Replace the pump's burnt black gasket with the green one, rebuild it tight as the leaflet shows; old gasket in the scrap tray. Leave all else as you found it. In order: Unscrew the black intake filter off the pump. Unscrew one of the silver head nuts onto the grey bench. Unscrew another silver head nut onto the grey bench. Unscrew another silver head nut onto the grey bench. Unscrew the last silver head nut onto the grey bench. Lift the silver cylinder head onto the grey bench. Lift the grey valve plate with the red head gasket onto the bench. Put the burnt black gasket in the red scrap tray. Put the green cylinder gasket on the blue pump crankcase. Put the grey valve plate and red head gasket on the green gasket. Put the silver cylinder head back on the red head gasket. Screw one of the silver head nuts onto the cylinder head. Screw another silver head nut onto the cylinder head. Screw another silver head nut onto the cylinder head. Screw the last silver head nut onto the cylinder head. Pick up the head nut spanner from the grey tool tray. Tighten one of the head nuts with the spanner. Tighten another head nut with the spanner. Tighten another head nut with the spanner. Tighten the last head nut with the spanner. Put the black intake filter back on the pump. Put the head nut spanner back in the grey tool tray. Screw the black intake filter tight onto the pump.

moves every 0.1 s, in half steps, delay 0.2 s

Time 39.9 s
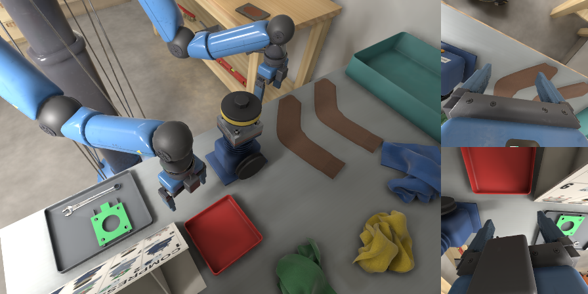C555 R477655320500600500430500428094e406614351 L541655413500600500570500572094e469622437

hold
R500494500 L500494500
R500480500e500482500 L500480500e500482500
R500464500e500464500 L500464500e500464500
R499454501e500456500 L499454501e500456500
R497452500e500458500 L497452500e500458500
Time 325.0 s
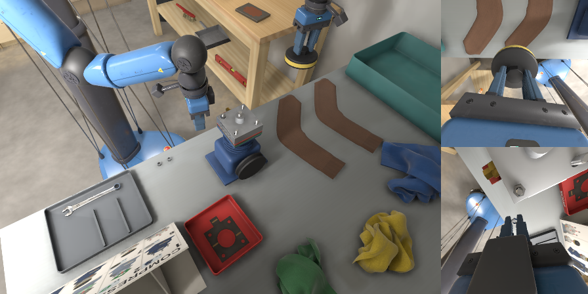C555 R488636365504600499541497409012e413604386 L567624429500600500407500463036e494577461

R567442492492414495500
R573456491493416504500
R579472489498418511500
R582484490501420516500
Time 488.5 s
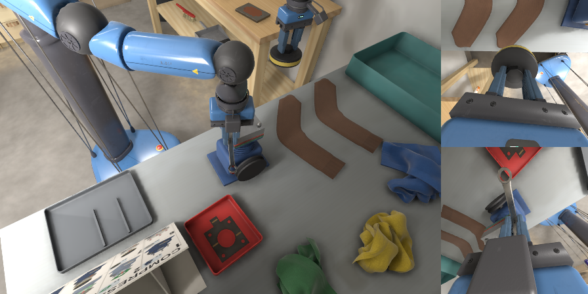C555 R505632346500600499400500499013e429574374 L554624432500600500407500463036e481577464

R483498497501522502500
R488498500500516500500
R493498507500508500500
R495500510500506500500
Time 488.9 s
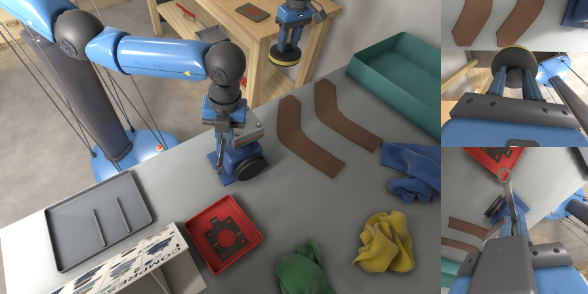C555 R501632345500600500401500517013e426578374 L554624432500600500407500463036e481577464

R493500512500506500500
hold
R498500511
hold
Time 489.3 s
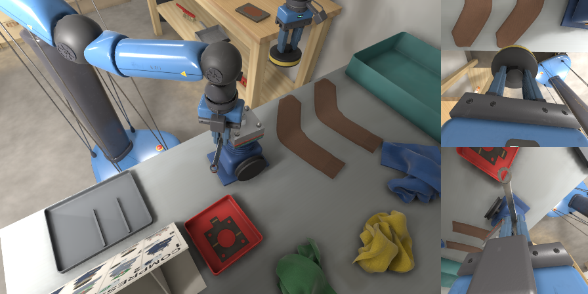C555 R500632346500600500403501523013e425580375 L554624431500600500407500463036e482577463

hold
R505498508501488502500
R513498508501478502500
R517498508503474501500
R517498508502476499500
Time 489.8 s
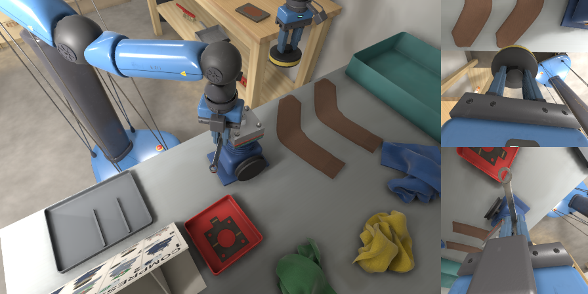C555 R501632346500600499402500518013e427577375 L554624431500600500407500463036e481577463

R516498506502476499500
R516498506502476499500
R518500505502474499500
R518500505502476499500
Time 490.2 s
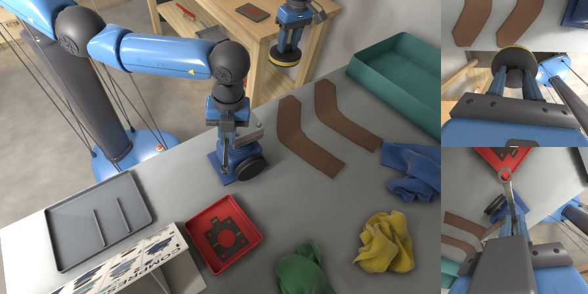C555 R505632346500600500400500500013e430572374 L554624432500600500407500463036e481577464

R519500504502474499500
R520500506502474499500
R514498510502482499500
R505500516502494499500
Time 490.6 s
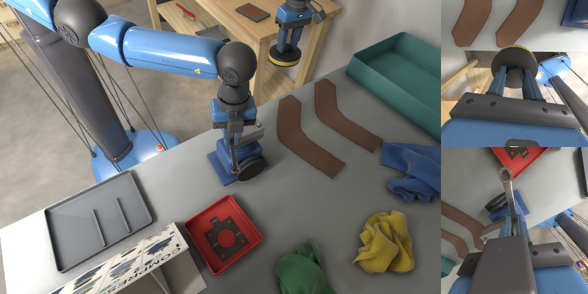C555 R507632345499600500401499483013e434565373 L554624431500600500407500463036e481577463

R498500518502502499500
R493500522502504499500
hold
hold
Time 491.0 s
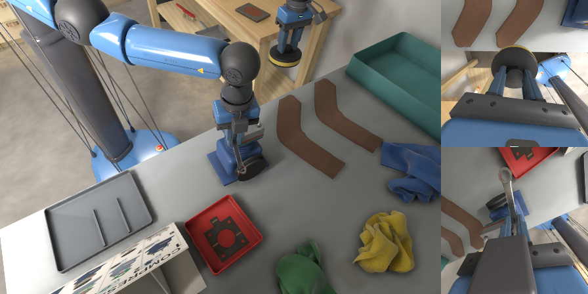C555 R508632345500600499402500481013e432569374 L554624431500600500407500463036e482577463

hold
hold
R497500514504500502500
R498500508504502502500
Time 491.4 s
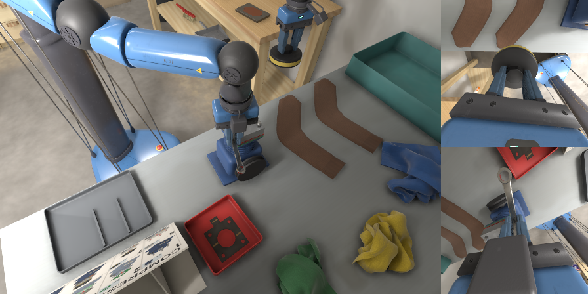C555 R508632345501600499402501482013e432569374 L554624431500600500407500463036e482577463

R498500501503504501500
R498498497503508501500
R490496495501518502500
R480496494500528500500
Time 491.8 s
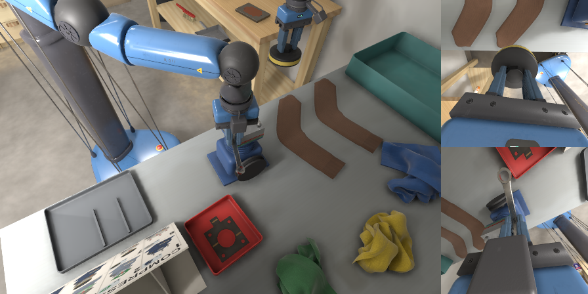C555 R508632345500600500401500485013e433567373 L554624432500600500407500463036e481577464

R473498496500534500500
R472498497500534500500
R473498499500534500500
R473500503500534500500
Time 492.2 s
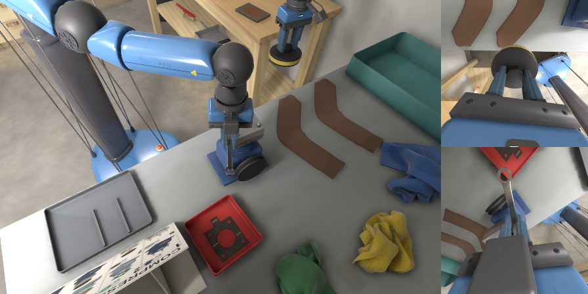C555 R504631344500600500400500507013e428575373 L554624432500600500407500463036e482577464

R474498505500534500500
R473498506500534500500
R474500508500534500500
R475500509501534502500
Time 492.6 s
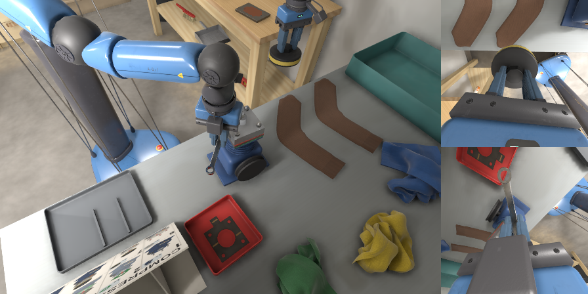C555 R498631344500600500406500533013e423582374 L554624432500600500407500463036e482577463

R476498511501534502500
R476500511500534500500
R478500514500534500500
R479500516500532500500
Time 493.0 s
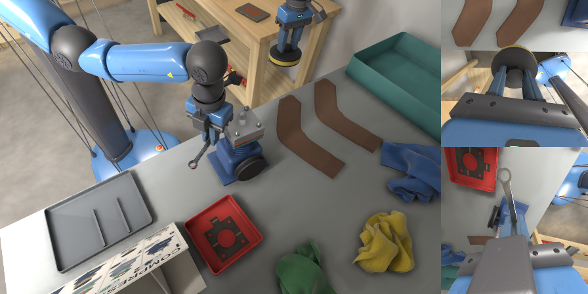C555 R492631346500600500418500557013e419587376 L554624432500600500407500463036e482577463

R489502512500520500500
R498502508
hold
hold
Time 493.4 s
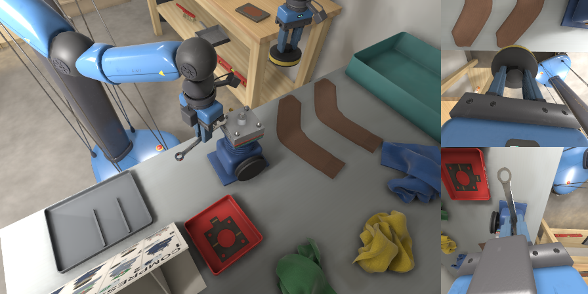C555 R489632349500600500430500572013e416590378 L554624432500600500407500463036e482577463

hold
hold
R498498501
R497498502
hold
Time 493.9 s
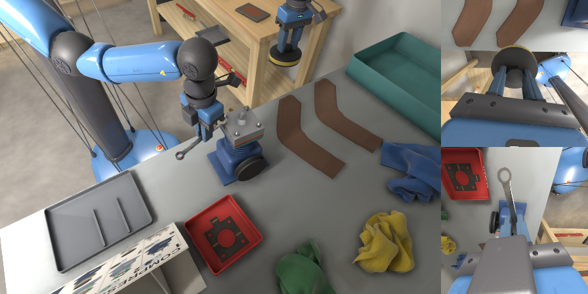C555 R489632349500600500430500572013e417590378 L554624432500600500407500463036e481577463

hold
hold
R501498502
R504498502
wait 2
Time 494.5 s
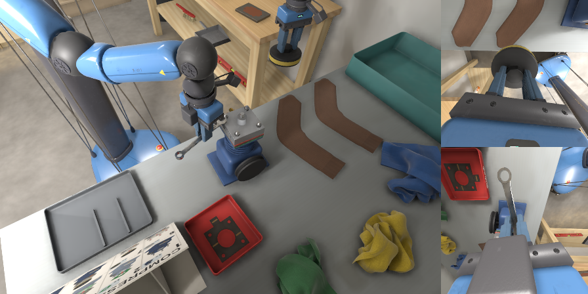C555 R490632350500600500430500572013e417590378 L554624432500600500407500463036e481577463

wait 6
R500500500
R502500499
hold
hold
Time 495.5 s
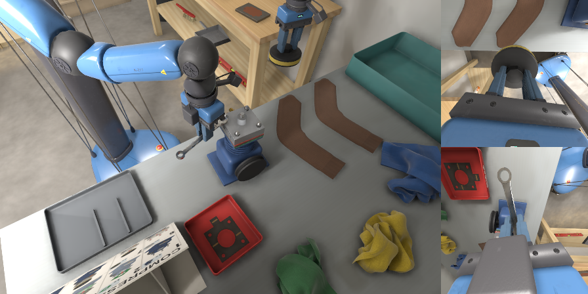C555 R490632350500600500430500572013e417590378 L554624432500600500407500463036e481577463

R501500504
R502500506
R503498508
R504498507
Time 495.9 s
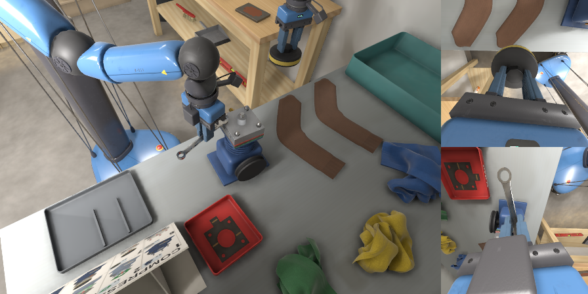C555 R490632350500600500430500572013e417590378 L554624432500600500407500463036e481577463

R505498508500500500500
R507498510
hold
hold
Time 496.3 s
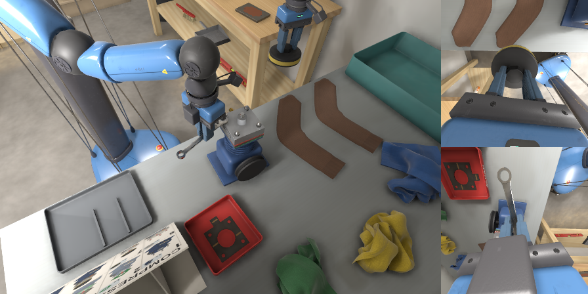C555 R490632350499600500430500572013e418589379 L554624432500600500407500463036e481577463

hold
hold
hold
hold
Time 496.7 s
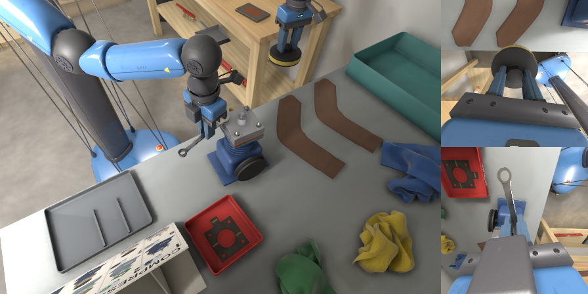C555 R491632352500600500430500571013e418589379 L554624432500600500407500463036e482577464

R502498506499502498500
R503498512499508498500
R498498516500518500500
R493498514500528500500
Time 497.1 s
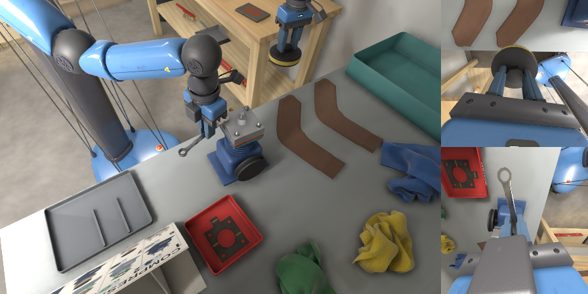C555 R491632353500600500431500572013e417590380 L554624432500600500407500463036e482577463

R491498515500534500500
R489498517502534499500
R492498517502534499500
R492498517500534500500
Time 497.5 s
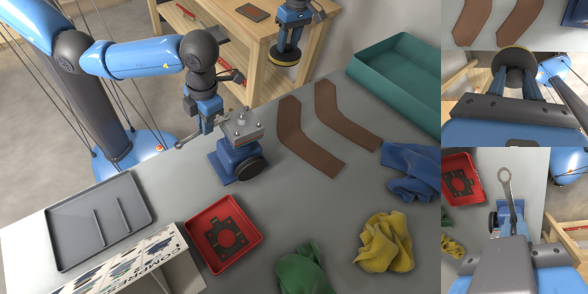C555 R489632356500600500448500585013e415592381 L554624432500600500407500463036e481577463

R493498519500536500500
R494500520502536499500
R496500519502536499500
R498500518500534500500
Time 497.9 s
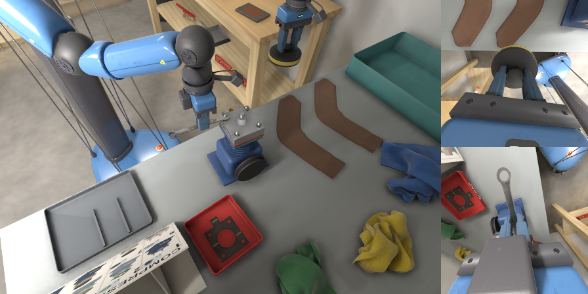C555 R487632360500600500471500596013e414594383 L554624432500600500407500463036e482577463

R499500513500522500500
hold
hold
R501500502
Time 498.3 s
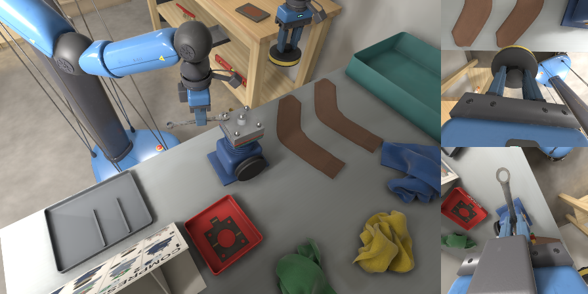C555 R487632362500600500488501599013e413595385 L554624432500600500407500463036e482577463

hold
R503500498502496499500
R503500493500488500500
hold
hold
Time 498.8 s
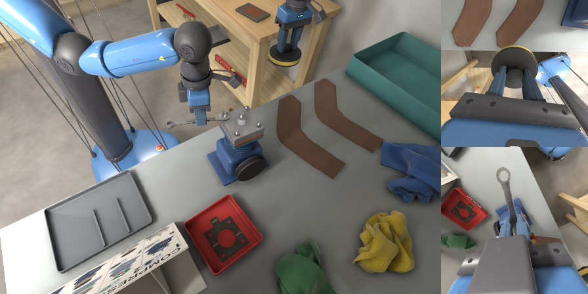C555 R487632362500600500486500599013e413595384 L554624432500600500407500463036e481577463

R498500497
R491500494
R482498490
R481498489
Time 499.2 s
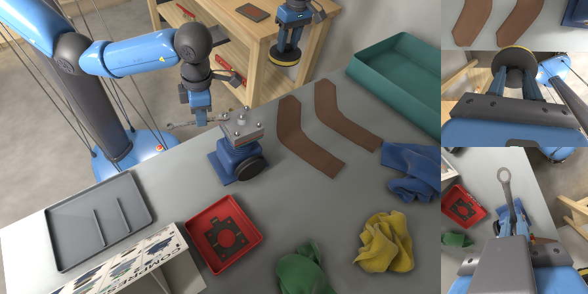C555 R487632361500600500483500599013e413595384 L554624432500600500407500463036e481577464

R487500494
R495500496
R499500498500500500500
hold
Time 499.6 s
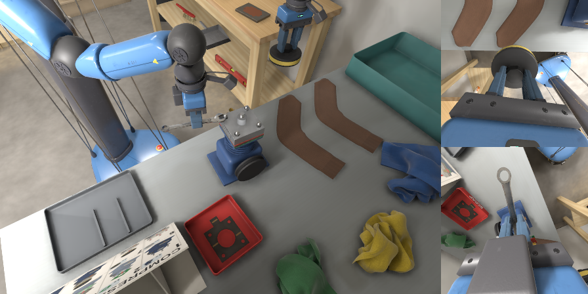C555 R484632360500600500483500599013e411596384 L554624432500600500407500463036e482577463

hold
hold
R495498496500496500500
R493496490500492500500
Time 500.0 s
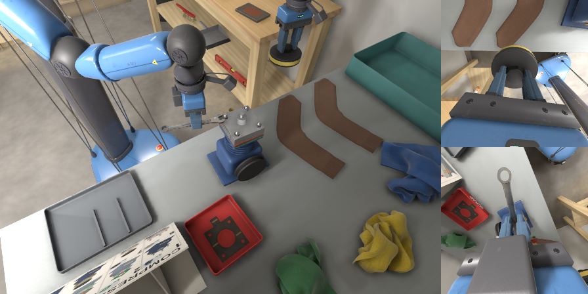C555 R484632360500600500483500599013e411596384 L554624432500600500407500463036e482577463

R497496485500482500500
R506496480500472500500
R509498477500468500500
R512498478500466500500
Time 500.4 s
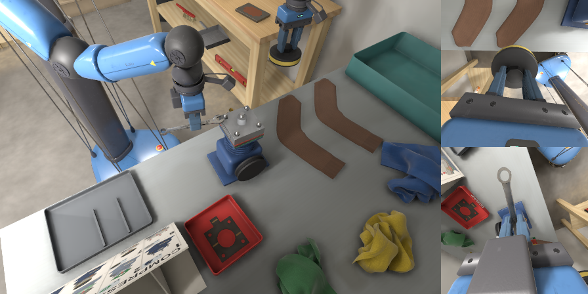C555 R483632357500600500473500596013e411596382 L554624432500600500407500463036e481577463

R513498480500466500500
R511498481500468500500
R514498481499468498500
R517498482499466498500
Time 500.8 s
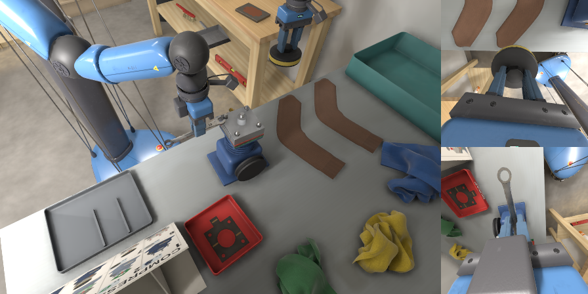C555 R486632352500600500449500586013e414593379 L554624432500600500407500463036e481577463

R518498484500466500500
R519498485500468500500
R519498485500468500500
R520498487500468500500
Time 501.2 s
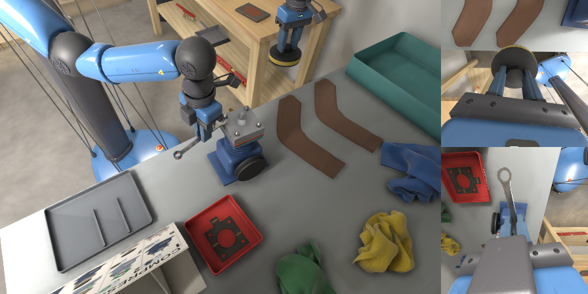C555 R490632348500600500428500570013e418589377 L554624432500600500407500463036e481577463

R520498490499468498500
R521498491499468498500
R522498493500468500500
R521498496500468500500
